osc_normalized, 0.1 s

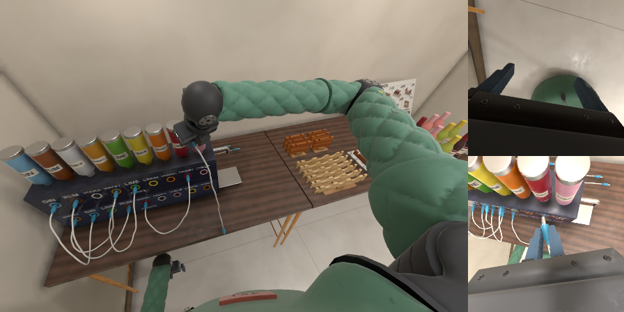R 576 -14 1231, 46 20 -87, 39 -92 -1, 12. L 440 243 429, 0 0 -100, 0 -100 0, 110. Base. Camera 137 -23 1607, 66 -19 -72, -28 -96 0

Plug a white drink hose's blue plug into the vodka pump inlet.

[0.007, -0.052, 0.000, -0.001, 0.001, 0.077, 1.00, 0.000, 0.000, 0.000, 0.000, 0.000, 0.000, -1.00, 0.000, 0.000, 0.000]
